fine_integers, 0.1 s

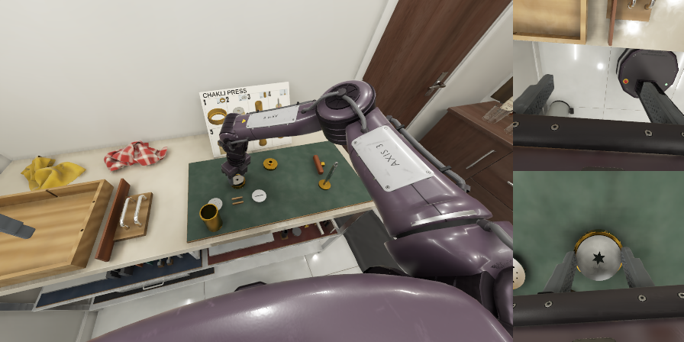R 573 -22 47, 9 6 -99, 58 -81 0, 55. L 341 472 292, 0 0 -100, 0 -100 0, 110. Base. Head -12 51. Camera 130 -13 633, 61 -13 -78, -21 -98 0
57339,-2186,4723,-29557,-9473,-1618,5543,34127,47239,29167,31380,15,-38,11000,0,0,0,-2077,8894

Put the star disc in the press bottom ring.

57469,-2067,4686,-29548,-9470,-1632,4597,34124,47244,29185,31392,17,-19,11000,-13,-17,-1,-2050,8890
